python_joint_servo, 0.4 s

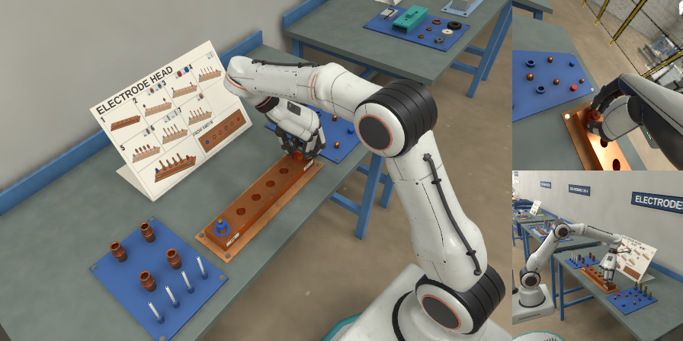R joints 1 29 81 -65 120 99, 583 -116 59, 1 1 -100, -75 -66 -1, 27, tips 22 42 176, 34 91 178, 9 91 178, -13 59 86, -31 57 80. Torso joints 408. Base. Camera 46 449 826, 54 -41 -73, -66 -75 -7
arm.servo_j([0.025, 0.513, 1.413, -1.132, 2.097, 1.723])
arm.gripper.move(0.027)
arm.move_thumb(0.022, 0.042, 0.176)
arm.move_index(0.034, 0.091, 0.178)
arm.move_middle(0.009, 0.091, 0.178)
arm.move_ring(-0.013, 0.059, 0.086)
arm.move_little(-0.031, 0.057, 0.080)
torso.move(0.408)
base.move(0.000, 0.000, 0.000)

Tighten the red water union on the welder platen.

arm.servo_j([-0.032, 0.214, 1.835, -1.102, 1.413, 1.487])
arm.gripper.move(0.029)
arm.move_thumb(0.021, 0.041, 0.176)
arm.move_middle(0.009, 0.091, 0.177)
arm.move_ring(-0.014, 0.056, 0.092)
arm.move_little(-0.030, 0.056, 0.084)
